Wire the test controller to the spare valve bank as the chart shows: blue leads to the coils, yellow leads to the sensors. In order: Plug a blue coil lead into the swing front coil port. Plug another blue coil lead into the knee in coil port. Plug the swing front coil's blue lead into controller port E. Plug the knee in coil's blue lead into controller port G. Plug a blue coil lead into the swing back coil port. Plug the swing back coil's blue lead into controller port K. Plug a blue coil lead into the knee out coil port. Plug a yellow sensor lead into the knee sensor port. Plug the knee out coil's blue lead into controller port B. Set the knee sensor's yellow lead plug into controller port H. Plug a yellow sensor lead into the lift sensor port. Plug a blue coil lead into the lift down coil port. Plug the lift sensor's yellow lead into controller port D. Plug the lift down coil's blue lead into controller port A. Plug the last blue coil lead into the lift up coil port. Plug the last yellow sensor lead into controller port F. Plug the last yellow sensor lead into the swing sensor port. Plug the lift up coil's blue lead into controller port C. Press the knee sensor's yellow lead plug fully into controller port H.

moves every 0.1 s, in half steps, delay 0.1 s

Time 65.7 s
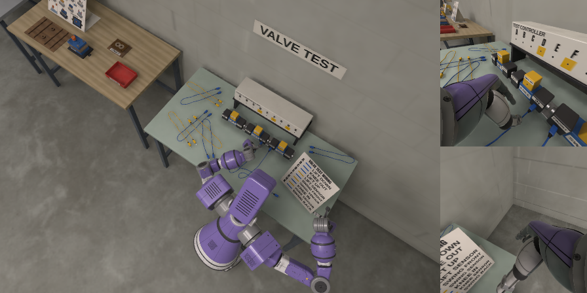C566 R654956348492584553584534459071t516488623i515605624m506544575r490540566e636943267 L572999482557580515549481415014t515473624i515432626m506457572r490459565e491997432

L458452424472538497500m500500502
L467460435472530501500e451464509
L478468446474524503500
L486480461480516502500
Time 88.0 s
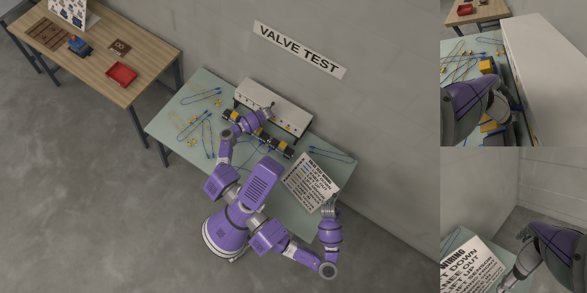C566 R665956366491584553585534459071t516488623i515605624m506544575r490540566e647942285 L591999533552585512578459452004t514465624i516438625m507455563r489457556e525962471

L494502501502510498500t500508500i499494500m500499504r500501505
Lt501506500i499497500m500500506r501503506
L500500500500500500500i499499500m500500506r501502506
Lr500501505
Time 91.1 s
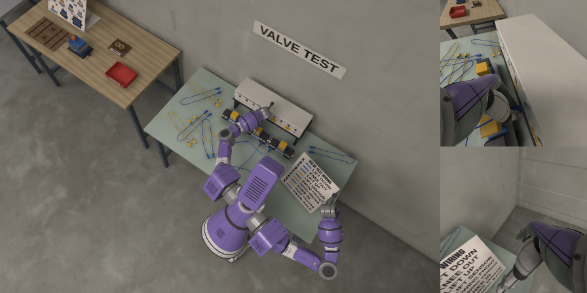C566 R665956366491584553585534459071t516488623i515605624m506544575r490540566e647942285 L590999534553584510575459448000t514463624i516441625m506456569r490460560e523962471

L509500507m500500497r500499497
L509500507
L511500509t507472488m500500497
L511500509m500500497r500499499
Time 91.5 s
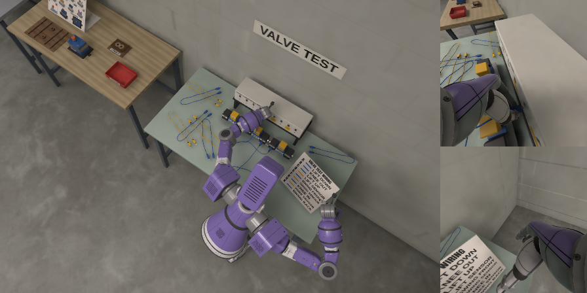C566 R665956365491584553585534459071t516488623i515605624m506544575r490540566e647942285 L591999534552585509575459448000t512463624i516441625m506456566r490459557e525961471

L511500509
hold
Lt510473488i506528486m500499499r500499499
L511502507
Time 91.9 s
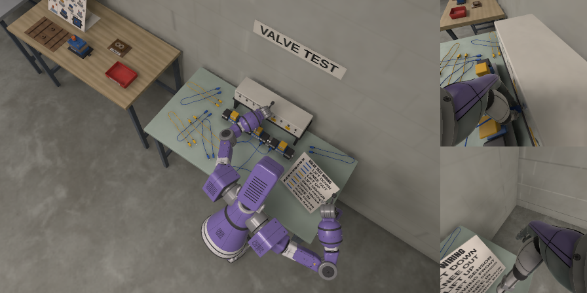C566 R665955365491584553585534459071t516488623i515605624m506544575r490540566e647942285 L591999534552585509575459448000t511463623i516441625m506456563r490458556e525961471

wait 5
Lt512473488
hold
hold
L508502503
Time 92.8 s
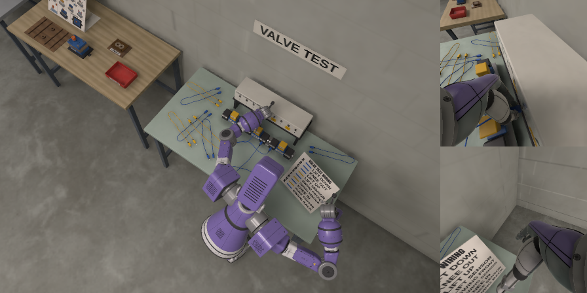C566 R665956365491584553585534459071t516488623i515605624m506544575r490540566e647942285 L591999534552585509575460448000t512463624i516441625m506455563r490457556e525961471

L506502497t509479492i504522491
L504502498t502493498i501508498
Lt498500500i500499500
L504500502t498501500i500499500
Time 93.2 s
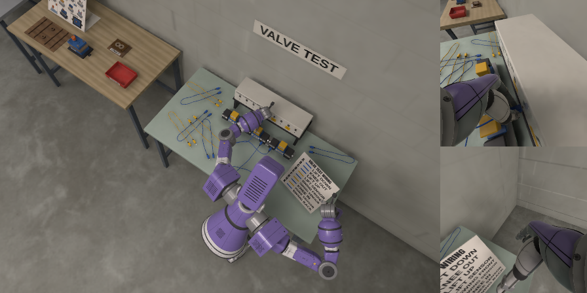C566 R665956366491584553585534459071t516488623i515605624m506544575r490540566e647942285 L591999534553584510575459448001t513464624i515440626m506455563r490457556e524962471

Lt499501500i500498500
Lt500502499i500499499
Lt501507499i500495499m500500502r500501502
Lt502508500i500493499r500501505
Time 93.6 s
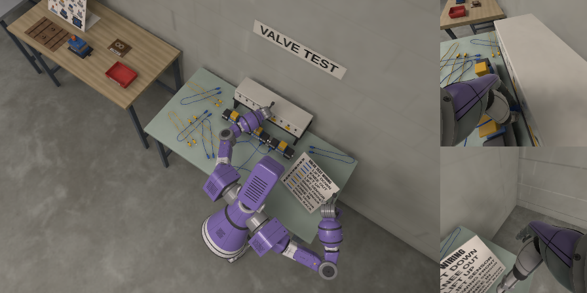C566 R665956366491584553585534459071t516488623i515605624m506544575r490540566e647942285 L591999534553584510575459448005t512466624i515437625m506455563r490457556e524962471

Lt502507501m500501507r500501505
Lt502504501i500499501m500502508r500501506
Lm500501508r500501505
L498500500m500500502r500501504
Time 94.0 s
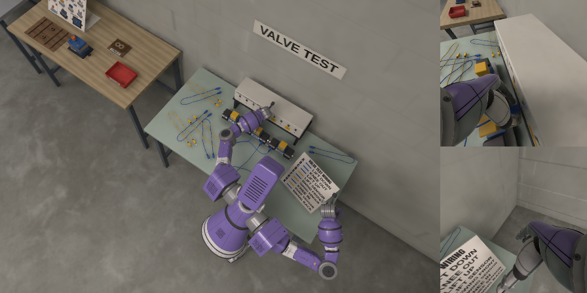C566 R665956366491584553585534459071t516488623i515605624m506544575r490540566e647942285 L591999534553584510575459447015t514474624i515431625m506457570r490459562e524962471

L496500498m500500502
L494500499m500500502r500500501
L494502497r500500501
hold
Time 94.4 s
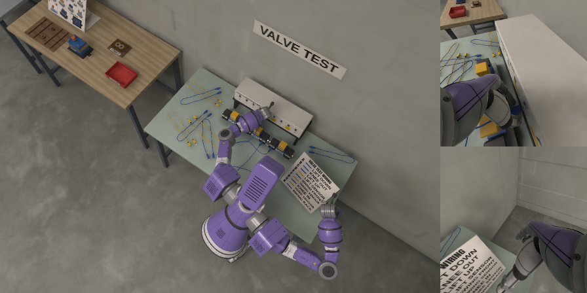C566 R665956366491584553585534459071t516488623i515605624m506544575r490540566e647942285 L590999534553584510575459448014t514474624i515432626m506457573r490460565e524962471

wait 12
Lt501497500i500504500
L500500500498500500500t501495500i500506500
Li500506500
Lt500496500i500507500
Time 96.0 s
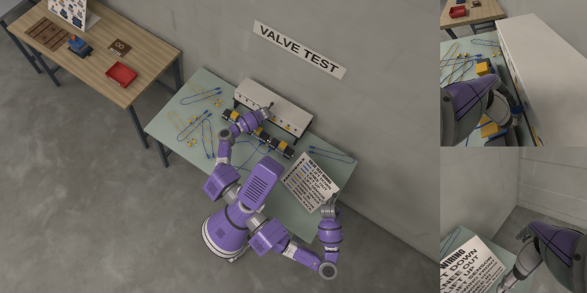C566 R665956366491584553585534459071t516488623i515605624m506544575r490540566e647942285 L590999533553584509575459448011t515472624i516435626m506457574r490460566e523962471

Lt500496500i501507500
Lt500496500i501507500
Lt500496500i500502499
L502500500t500494498i501509497
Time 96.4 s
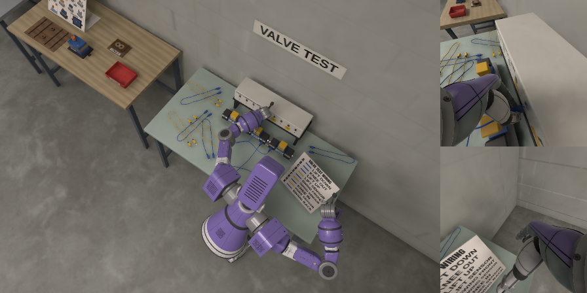C566 R665956366491584553585534459071t516488623i515605624m506544575r490540566e647942285 L590999533553584509575459448003t515468625i516441627m506457574r490460566e523962471

Lt501483494i503520492m500500497r500500497
Lt503474489i506529486
Lt503472488i506530485m500500497r500500497
L504500502t503472488i506531485m500500497r500500497
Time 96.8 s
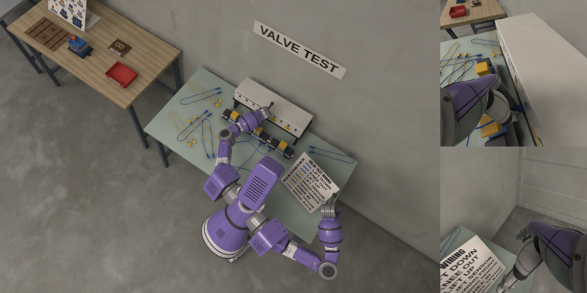C566 R665956366491584553585534459071t516488623i515605624m506544575r490540566e647942285 L590999533553584509575459448001t515466624i516443626m506456572r490460563e523962471

L506500503m500500497
L508498503m500500497r500500497
L509498505i506531484m500500497r500500497
L511498507
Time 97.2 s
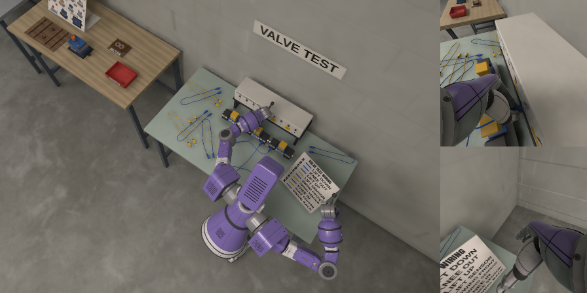C566 R665956365491584553585534459071t516488623i515605624m506544575r490540566e647942285 L590999534552585509575459448001t514465624i516443626m507456568r490460560e524962471

L513498507t505473488m500500497r500499497
L513498509
L513500509m500500497
L511500507m500499498r500499499
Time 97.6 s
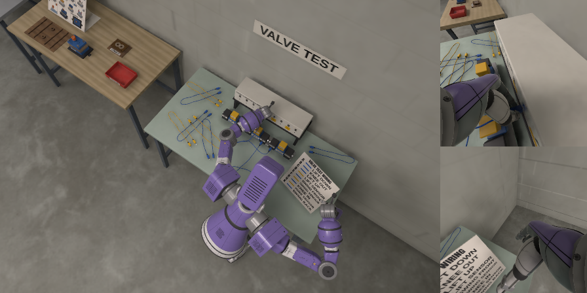C566 R665956365491584553585534459071t516488623i515605624m506544575r490540566e647942285 L591999535552585509575459448000t514465624i516442626m507456565r490459557e526961471

hold
hold
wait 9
Lt507474488m500500499r500499500
hold
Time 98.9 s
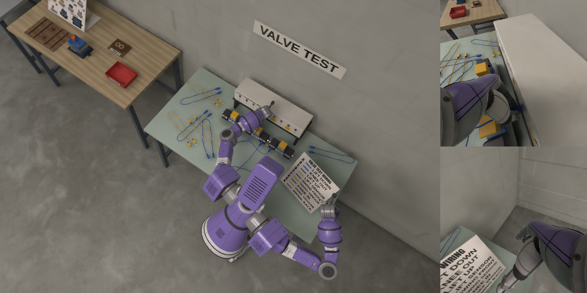C566 R665956365491584553585534459071t516488623i515605624m506544575r490540566e647942285 L591999535552585509575459448001t514465624i516442626m507455563r490458556e526961471

hold
hold
hold
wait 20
L508500501
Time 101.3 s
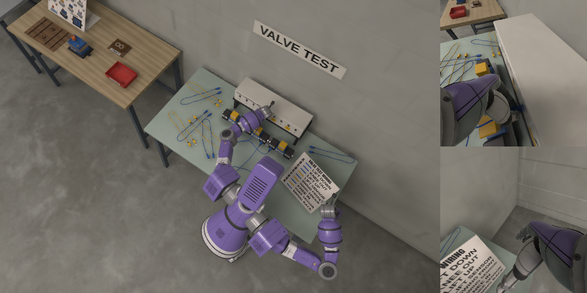C566 R665956365491584553585534459071t516488623i515605624m506544575r490540566e647942285 L591999535552585509575459448001t514465623i516443626m507455563r490457556e526961471

L506500499t506480492i505524489
L504500500t501493498i501509497
L502500498t499500500i500499500
L500498496t499501500i500499500
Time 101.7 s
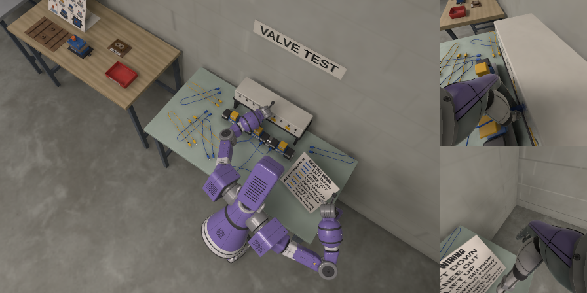C566 R665956366491584553585534459071t516488623i515605624m506544575r490540566e647942285 L591999534552585509575459448002t515465624i516441626m507455563r490457556e525961471

L497494494t500502500i500499500
L489484487500502500500t500503500i500499500
L475476474502508502500t500506500i500495499m500500502r500501501
L455480452504520502500t500508500i499493498r500501505
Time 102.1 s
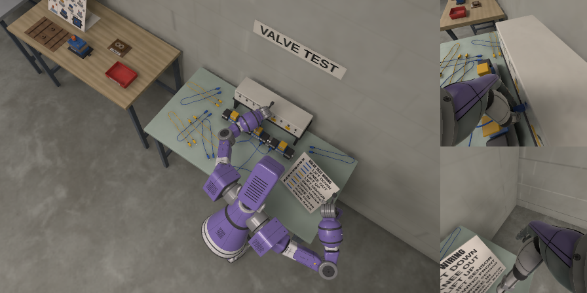C566 R665956366491584553585534459071t516488623i515605624m506544575r490540566e647943285 L590999532553585509574459447007t515468624i515437627m507455563r490457556e523961471

L441492432507532505500t500505500m500501507r500503506e387490498
L447510419509542507500t500502501i499497500m500501504r500502507
L465526413511546507500i500501500m500501507r500501505
L480536406511546505500m499500505
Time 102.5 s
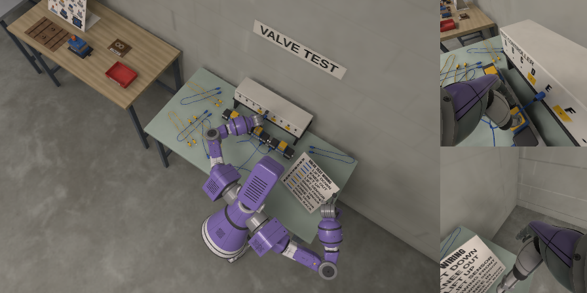C566 R665956366491584553585534459071t516488623i515605624m506544575r490540566e647942285 L579999518551586502561466428015t515474624i514431626m507456568r490460563e503960471

L488538401511544505500m499500505r500500502
L493540398513542505500
L499538398513542505500
L509538398512540503500
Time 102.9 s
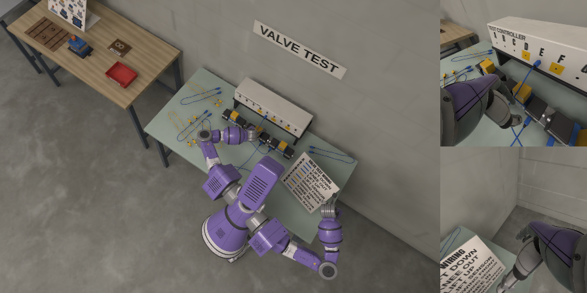C566 R665956366491584553585534459071t516488623i515605624m506544575r490540566e647942285 L577999497547588495536476410014t515474625i515432625m506457573r490460566e490959467

L517540396512538501500
L521542397512536501500
L524540399512536501500e514530497
L528538399512536499500
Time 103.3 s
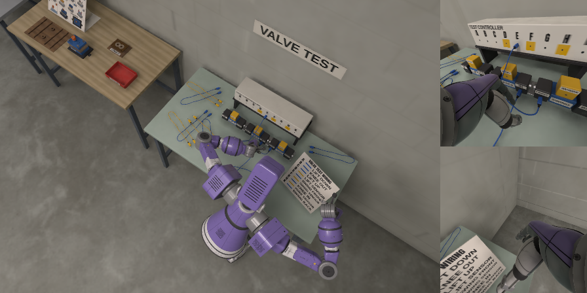C566 R665956366491584553585534459071t516488623i515605624m506544575r490540566e647942285 L581999475544590491510485402014t515474625i515432625m506457574r490460566e488962465

L530538398512534497500
L530540400512532497500
L530540404512528497500
L528538423510524497500e535550484
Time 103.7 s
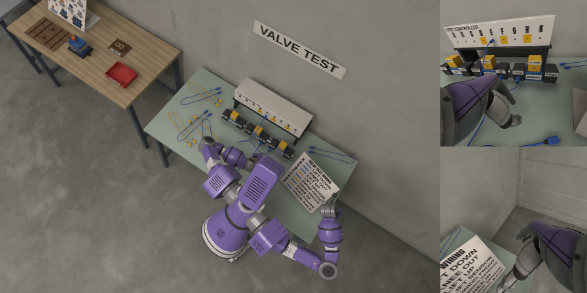C566 R665956366491584553585534459071t516488623i515605624m506544575r490540566e647943285 L587999454542590489486494401014t515474625i515432625m506457574r490460566e493972463

L526536439506518499500e531540485
L518528464504512500500e521528488
L512520479e513518491
L505512491
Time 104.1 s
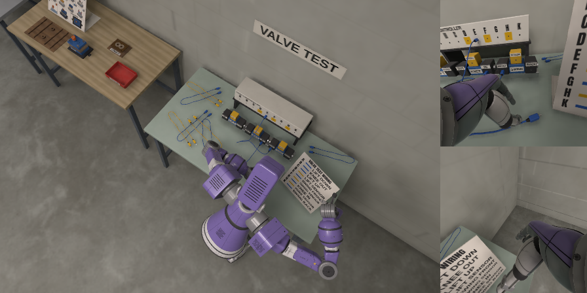C566 R665956366491584553585534459071t516488623i515605624m506544575r490540566e647942285 L592999442542590488474499403014t515474625i515432625m506457574r490460566e499981460

hold
hold
L500500500
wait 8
L502500500
L506506497
L513510493
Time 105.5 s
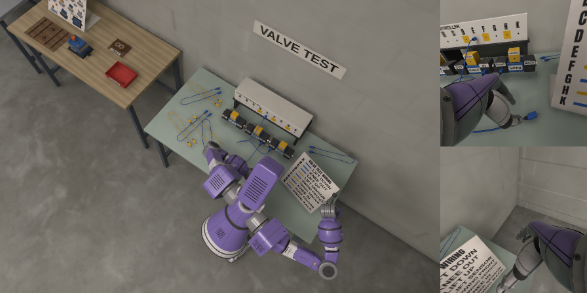C566 R665956366491584553585534459071t516488623i515605624m506544575r490540566e647942285 L592999442542590488475499403014t515474625i515432625m506457574r490460566e500983460

L525518489
L533526488502498500500
L535534488
L531538487500496500500
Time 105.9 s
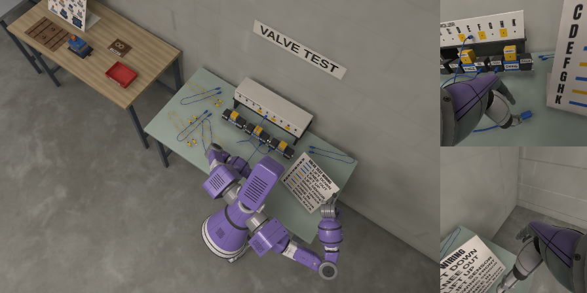C566 R665956366491584553585534459071t516488623i515605624m506544575r490540566e647942285 L597999440542590489475500403014t515473625i515432625m506457574r490460566e505987458

L521536492
L512532495
L504524498
L500516498e504502500
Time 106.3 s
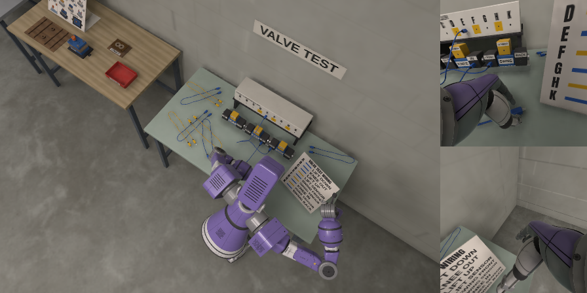C566 R665956366491584553585534459071t516488623i515605624m506544575r490540566e647942285 L602999438542590489477499403014t515474625i515432625m506457574r490460566e510992454

hold
Lt500501500
hold
Lt500497499i501503499
Lt501488497i502511497m500500499r500500498
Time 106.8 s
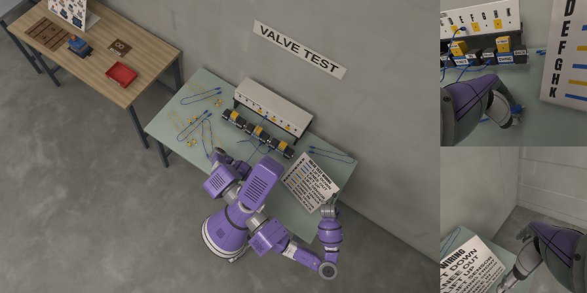C566 R665956366491584553585534459071t516488623i515605624m506544575r490540566e647943285 L602999438542590489477499403013t515473624i515432625m506457574r490460566e510992454

Lt502480494i503519494m500500497r500500497
Lt501479493i502519494r500500497
Lt500488496i501511496m500500497r500500497
Lt499497500i500503500m500500497r500500497
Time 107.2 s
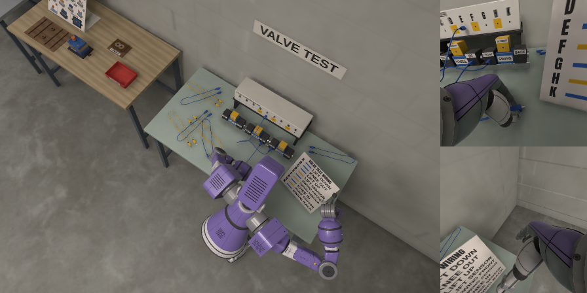C566 R665956366491584553585534459071t516488623i515605624m506544575r490540566e647943285 L602999438542590489477499403001t516465622i516441623m506457571r490460563e510992454

Lt500498500i501502500m500500497
Lt500497499m500500497r500500497
Lt500494498i501506498m500500497
L502498502t500492497i501508497m500500497r500499497
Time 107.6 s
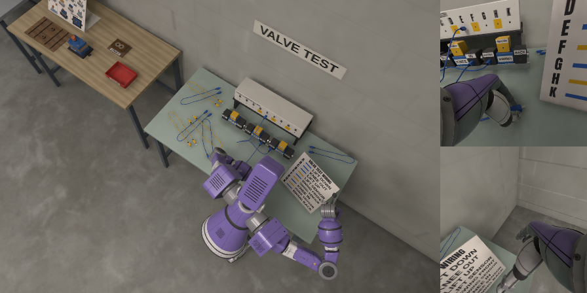C566 R665956366491584553585534459071t516488623i515605624m506544575r490540566e647943285 L602999438542590489477500403002t516465623i516440624m506457568r490460560e510992454

L502492502t500497499i500503499m500500497
L502482500t500495499i500505499m500499498r500499498
L500474500m500499498r500499499
L496466500m500499499r500499499
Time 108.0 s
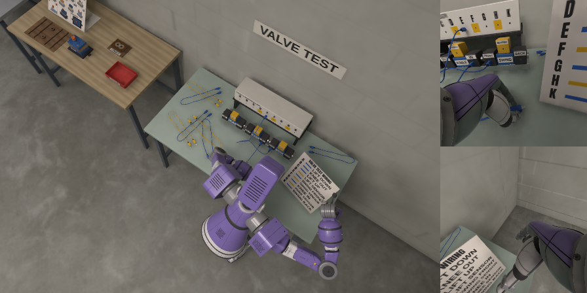C566 R665956366491584553585534459071t516488623i515605624m506544575r490540566e647943285 L602999438542590489477500403002t516465623i516440624m506456564r490459557e510992454

L492458501t501494498i501507498m500499499r500499499
L492452501t501493498r500499499
L494456503e499482514
L496466502
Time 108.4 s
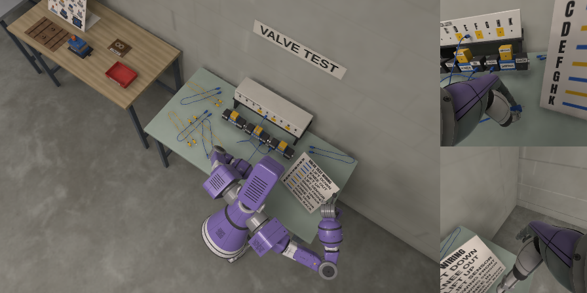C566 R665956366491584553585534459071t516488623i515605624m506544575r490540566e647943285 L601999438542590489477500403002t516465623i516440624m506455563r490457556e509990456

L498480500
hold
hold
hold
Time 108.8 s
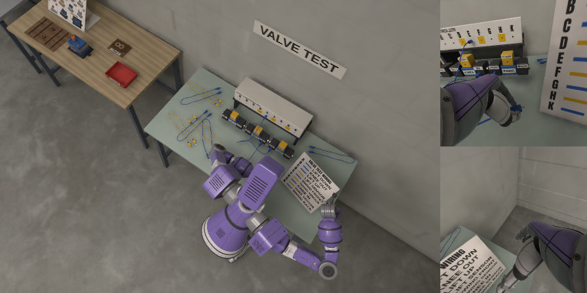C566 R665956366491584553585534459071t516488623i515605624m506544575r490540566e647942285 L600999438542590489477500403002t516465623i516440624m506455562r490457555e509988458

hold
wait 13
L500484504500498500500
L501468510500494500500
L503446530496482500500
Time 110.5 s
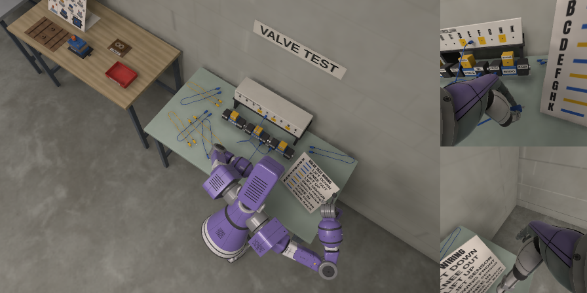C566 R665956366491584553585534459071t516488623i515605624m506544575r490540566e647943285 L600999439542590490478500403002t516465623i516440624m506455562r490457555e509988458

L505436550492470501500e522480516
L505432568492460501500t501492498i502509497e524476518
L502438580490454499500e524478516
L501448586488450499500t501489497i502512496e521482512
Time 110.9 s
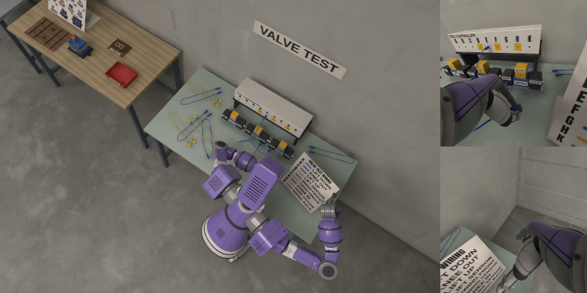C566 R665956366491584553585534459071t516488623i515605624m506544575r490540566e647942285 L601999451544590495501494400002t516465623i516440624m506455562r490457555e513984461

L499458591488448499500t501487496i502514495e525486509
L504460594490446497500t501484495i502516494e529486507
L506468596490446497500t502482493i503518493e531490507
L508474598491448495500t502480492i503520492e535490504
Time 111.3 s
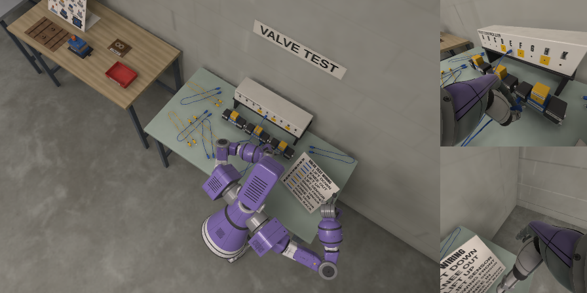C566 R665956366491584553585534459071t516488623i515605624m506544575r490540566e647942285 L601999470546589505538485409001t516464623i516441624m506455562r490457555e518980463

L511480601491448495500e539490504
L513484603491448493500t503479492i502521491e545486503
L517488605493450493500
L523496600495456492500
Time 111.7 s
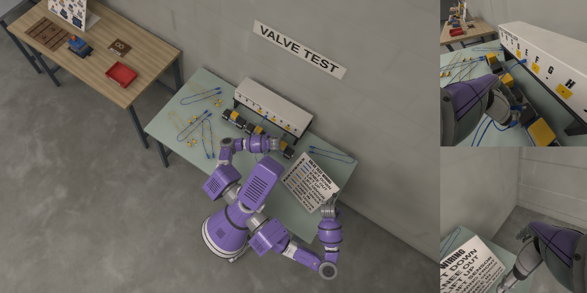C566 R665956366491584553585534459071t516488623i515605624m506544575r490540566e647943285 L604999492546587516568476431001t515464623i522442625m506455562r490457555e526978464

L528504590497464494500
L527510566500478496500t507480492i495521490
L523508542502490498500
L517504524t510481492
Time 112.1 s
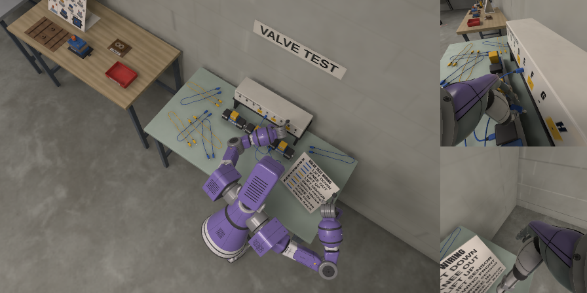C566 R665956366491584553585534459071t516488623i515605624m506544575r490540566e647943285 L609999509545587523581472448000t512463623i523442625m506455562r490457555e538974463

L514500519t511483494i498518492
L510500515t510485494i498516493
L509500513t505492498i496508497
L507500507
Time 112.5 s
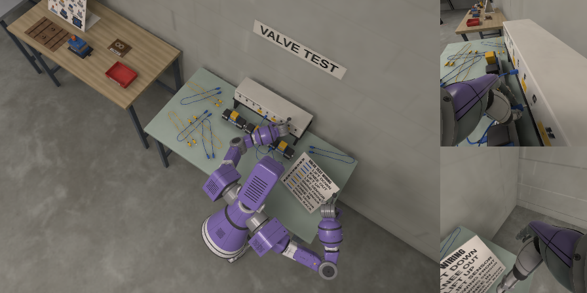C566 R665956366491584553585534459071t516488623i515605624m506544575r490540566e647943285 L611999513545586524581472448001t520465624i518441624m506455562r490457555e541973463

L504498504t499491497i500507497
Li501507498
hold
hold
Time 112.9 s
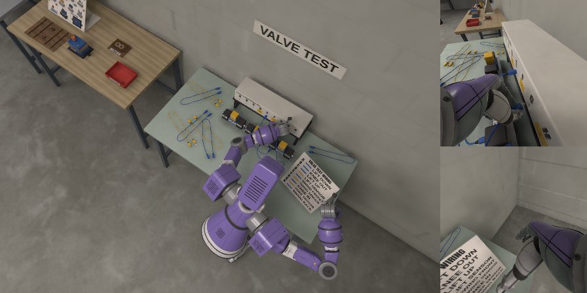C566 R665956366491584553585534459071t516488623i515605624m506544575r490540566e647943285 L612999514545586524581472448002t520464624i516440625m506455562r490457555e543972463

Lt498492498i501510497
hold
hold
hold
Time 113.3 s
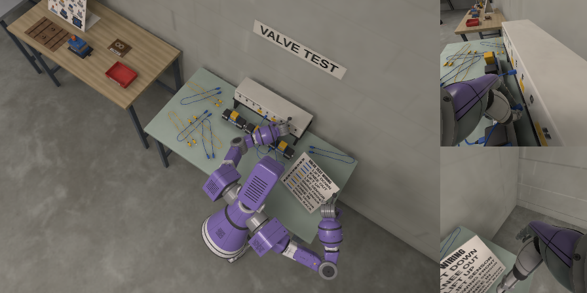C566 R665956366491584553585534459071t516488623i515605624m506544575r490540566e647943285 L612999514545586524581472448002t518465624i516441625m506455562r490457555e543972463

hold
hold
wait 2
L501502506498518500500
L501502510498534502500
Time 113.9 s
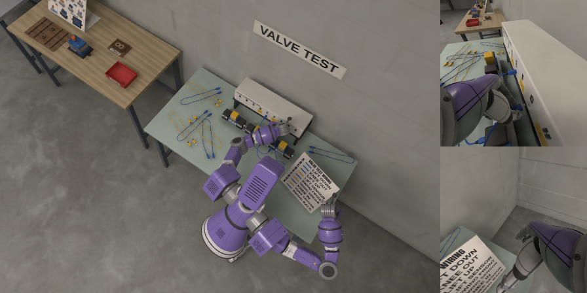C566 R665956366491584553585534459071t516488623i515605624m506544575r490540566e647943285 L612999514545586524581472448002t518465624i516441625m506455562r490457555e543972463

L499500510498530502500t499490497i502510497e473492513
L503500508500518500500t499491497i502509497
L505500506
L505500506i501509497
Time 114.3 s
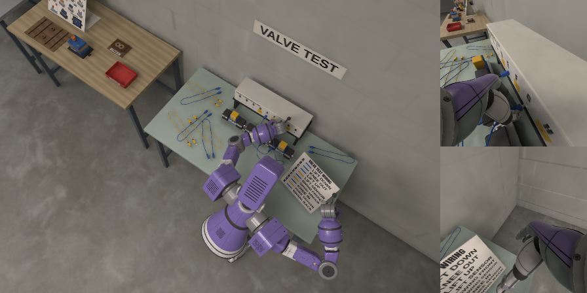C566 R665956366491584553585534459071t516488623i515605624m506544575r490540566e647943285 L612999515548587514570473434002t517465624i516440625m506455562r490457555e538971465

L505500506
L505500506
L503500506
L505498506t501490497i501510497
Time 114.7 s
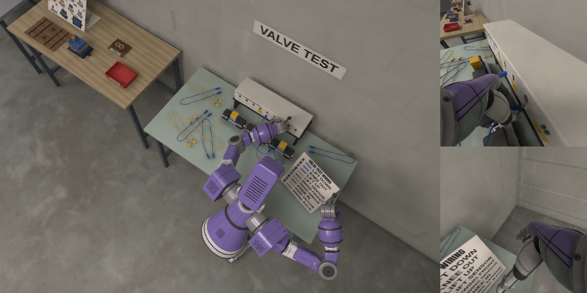C566 R665956366491584553585534459071t516488623i515605624m506544575r490540566e647943285 L613999516548587514569473433002t516465624i516441625m506455562r490457555e539971464

Lt502488496i502512496
Lt504486495i503514495
Lt505484494i503516494
Lt505483494i503517493
